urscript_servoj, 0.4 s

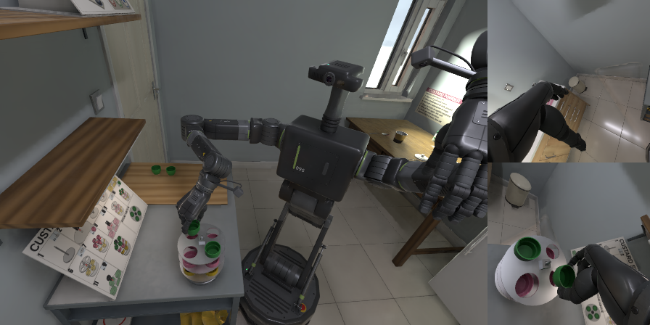R joints 91 55 -87 118 54 -83 60, 483 -238 188, 1 -17 -98, 100 2 0, 28, tips 15 16 124, 15 74 125, 6 45 63, -10 43 56, -22 42 51. L joints 131 40 -67 80 88 -115 40, 421 244 579, 0 0 -100, -100 0 0, 96, tips 15 12 123, 21 -106 124, 4 -106 125, -13 -107 122, -28 -104 102. Torso joints 326. Base. Camera 823 132 783, -72 -42 -56, -55 83 9
servoj([1.5851, 0.9594, -1.5118, 2.0528, 0.9487, -1.4427, 1.0402]) # right
rq_move(180) # right
set_thumb([0.015, 0.016, 0.124]) # right
set_index([0.015, 0.074, 0.125]) # right
set_middle([0.006, 0.045, 0.063]) # right
set_ring([-0.010, 0.043, 0.056]) # right
set_little([-0.022, 0.042, 0.051]) # right
servoj([2.2821, 0.7047, -1.1699, 1.4049, 1.5303, -1.9996, 0.6944]) # left
rq_move(0) # left
set_thumb([0.015, 0.012, 0.123]) # left
set_index([0.021, -0.106, 0.124]) # left
set_middle([0.004, -0.106, 0.125]) # left
set_ring([-0.013, -0.107, 0.122]) # left
set_little([-0.028, -0.104, 0.102]) # left
set_torso([0.326])
set_base([0.000, 0.000, 0.0000])

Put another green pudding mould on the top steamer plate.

servoj([1.5432, 0.9587, -1.5282, 2.0496, 0.9017, -1.4139, 1.0577]) # right
rq_move(220) # right
set_thumb([0.015, 0.026, 0.123]) # right
set_index([0.016, 0.063, 0.124]) # right
set_middle([0.006, 0.044, 0.063]) # right
set_little([-0.022, 0.042, 0.050]) # right
set_base([0.000, 0.000, 0.0001])
